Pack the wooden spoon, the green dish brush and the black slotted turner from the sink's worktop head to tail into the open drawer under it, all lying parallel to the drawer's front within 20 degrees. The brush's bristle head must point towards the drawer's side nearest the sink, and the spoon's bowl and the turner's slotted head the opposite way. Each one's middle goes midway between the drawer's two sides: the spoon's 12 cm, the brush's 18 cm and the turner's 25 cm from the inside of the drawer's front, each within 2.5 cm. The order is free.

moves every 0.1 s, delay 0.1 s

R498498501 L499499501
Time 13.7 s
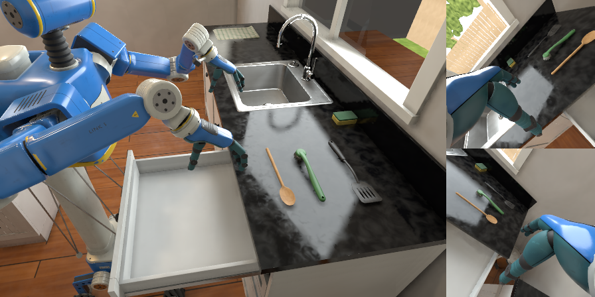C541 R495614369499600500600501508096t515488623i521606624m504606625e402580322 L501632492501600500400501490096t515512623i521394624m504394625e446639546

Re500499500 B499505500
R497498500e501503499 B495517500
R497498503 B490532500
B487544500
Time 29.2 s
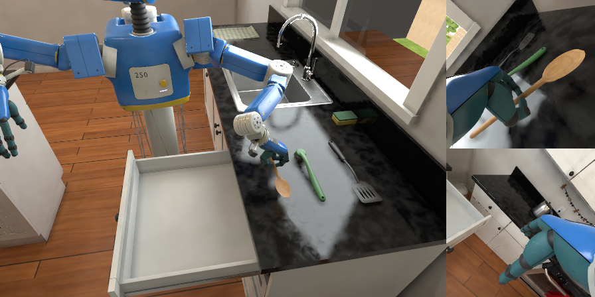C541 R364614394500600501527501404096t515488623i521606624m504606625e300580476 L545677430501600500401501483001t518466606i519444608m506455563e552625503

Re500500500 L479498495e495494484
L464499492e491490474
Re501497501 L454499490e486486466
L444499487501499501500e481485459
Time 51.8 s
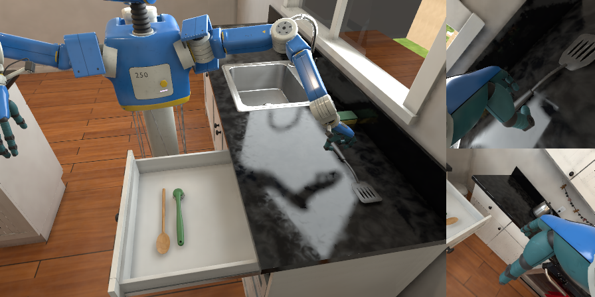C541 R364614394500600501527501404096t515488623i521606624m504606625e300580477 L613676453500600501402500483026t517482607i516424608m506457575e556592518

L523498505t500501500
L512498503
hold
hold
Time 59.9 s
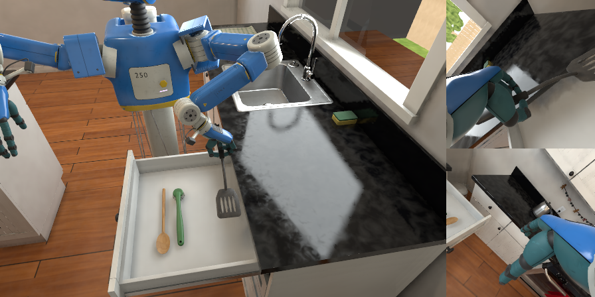C541 R364614394500600501527501404096t515488623i521606624m504606625e300580476 L495666431501600501402501481006t517469607i518440608m507456563e533587473

L453529494e458514467
L464541496e466527473
Re500499500 L473552498e475543480
L482557499e485558488
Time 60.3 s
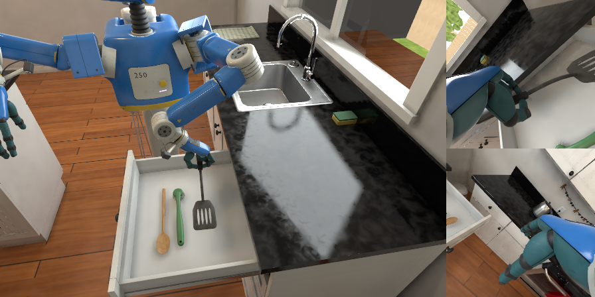C541 R363614393500600501527501404096t515488623i521606624m504606625e300579477 L477679428501600501402501481006t517469607i518440608m507456563e517593460

Re499507497 L487555499e489560494
L492548499
L497539500
L500530502
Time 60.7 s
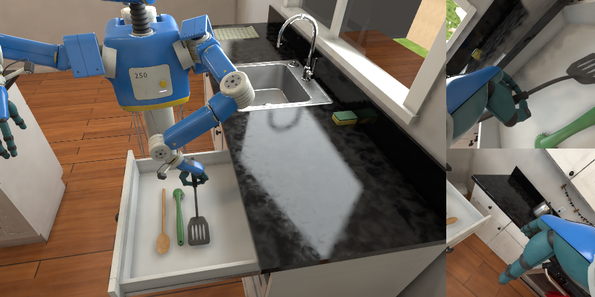C541 R364614393500600501527501404096t515488623i521606624m504606625e300580476 L472701427501600501402501481006t517469607i518440608m507456563e511614456

L500522501
L501519501
L501518501
L501518500
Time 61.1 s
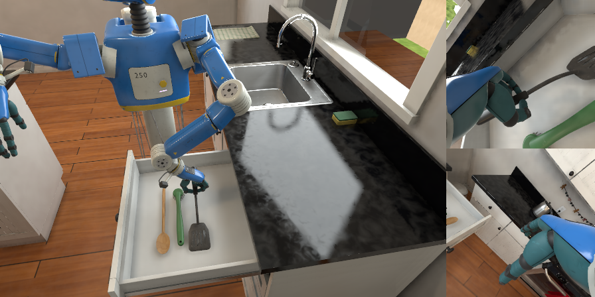C541 R363614394500600501527501404096t515488623i521606624m504606625e300580476 L472711427501600501402501481006t517469607i518440608m507456563e509621456

L501518500
L500519501
L500518501
L501518501
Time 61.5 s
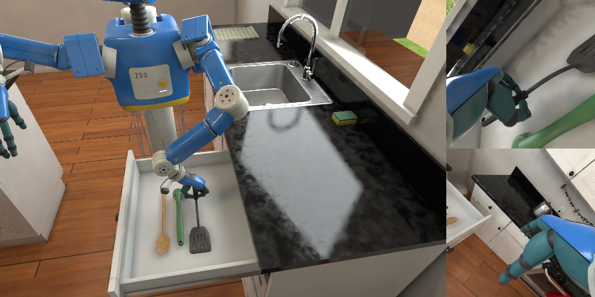C541 R363614394500600501527501404096t515488623i521606624m504606625e300580476 L472719427501600501402501481006t517469607i518440608m507456563e506628457

L501517501
L501514501
L501510502
hold
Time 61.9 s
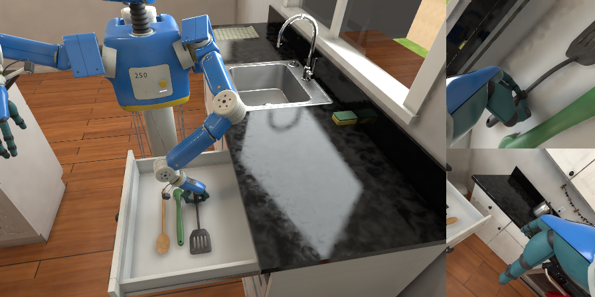C541 R363614394500600501527501404096t515488623i521606624m504606625e300580476 L472725427501600500402501481006t517469607i518440608m507456563e505632457

hold
L501499501
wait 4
L501499501
L502499501
hold
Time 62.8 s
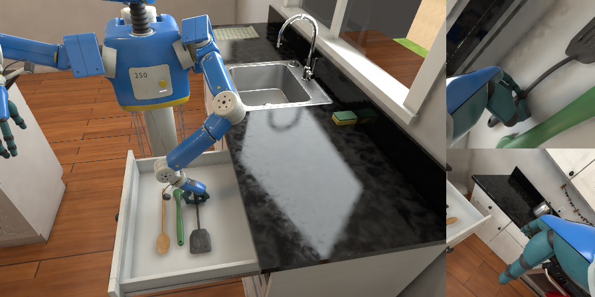C541 R363614394500600501527501404096t515488623i521606624m504606625e300580476 L472726427501600500402501481006t517469607i518440608m507456563e505632458

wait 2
Lt500496498i501506497
Lt500499499i501502499
Lt500501500i500499500
Lt500504501i500497500
Lt500506501i499496499
Lt499508499i498490499m500501505
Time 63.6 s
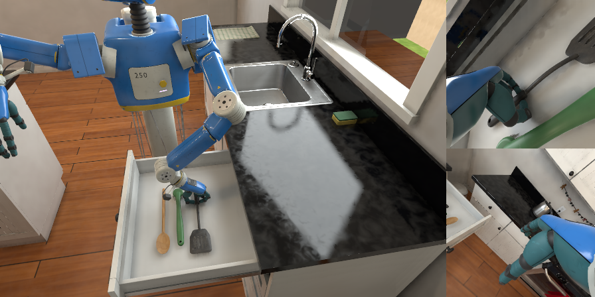C541 R363614394500600501527501404096t515488623i521606624m504606625e300580476 L472726427501600500402501481010t517471608i518437608m507456563e505632458

Lt500504499i499492500m500502507
Li500496500m500501509
L500498501
L500492501m500499504
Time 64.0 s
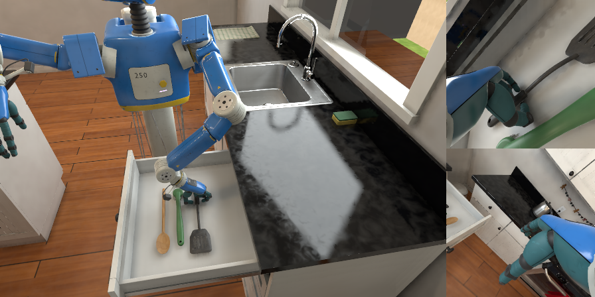C541 R363614394500600501527501404096t515488623i521606624m504606625e300580476 L472726427501600500402501481018t517477607i517429608m507457571e505632458

L499484501
L500474501
L501466500t499501500i499498500
L502461498m500500501
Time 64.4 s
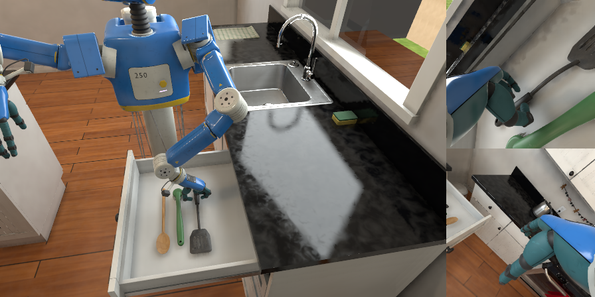C541 R363614394500600501527501404096t515488623i521606624m504606625e300580476 L472719427501600500402501481018t517477607i517430608m507456574e507629457

L502459497t499505500i499495500
L504453494t499505500
L506448492i500496500e510467499
L507446490t499506503i499494503e509465500
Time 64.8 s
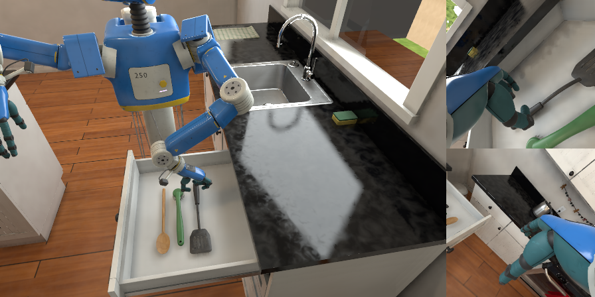C541 R363614394500600501527501404096t515488623i521606624m504606625e300580476 L473702425501600500402501482025t516481607i516425608m507457574e511620457

Re500502499 L506448491e507466500
L505453492t499506505i499494506e502463500
L505461494t500505505i500496506e500465500
Re499502499 L503472495t500503504e498473500
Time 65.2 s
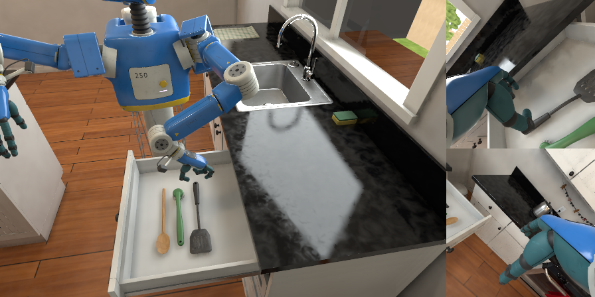C541 R364614394500600501527501404096t515488623i521606624m504606625e300580476 L475683421501600500402501482036t515488611i515417613m507457574e514606457

L502482498i500499502e497482500
L502492500t500501502
L502495500
hold
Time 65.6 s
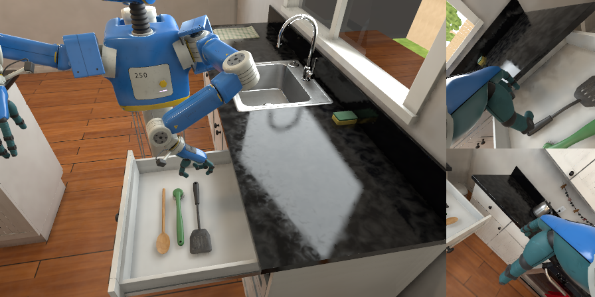C541 R363614394500600501527501404096t515488623i521606624m504606625e300580476 L476677420501600500402501482039t515490615i515416616m507457574e514597457

L501499501
hold
hold
hold
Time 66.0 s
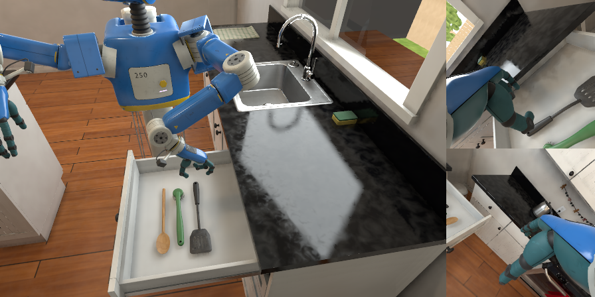C541 R364614394500600501527501404096t515488623i521606624m504606625e300580476 L476677420501600500402501481039t515491616i515416617m507457574e514597457

hold
hold
hold
hold
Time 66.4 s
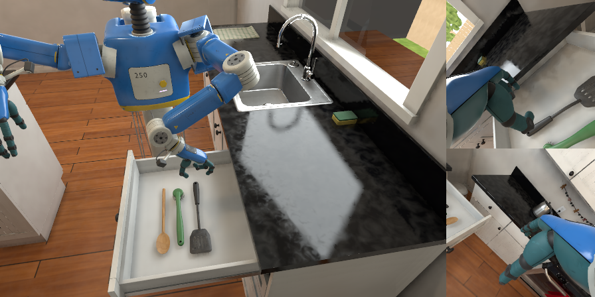C541 R364614394500600501527501404096t515488623i521606624m504606625e300580476 L476677420501600500402501481039t515491616i515416617m507457574e514597457

done
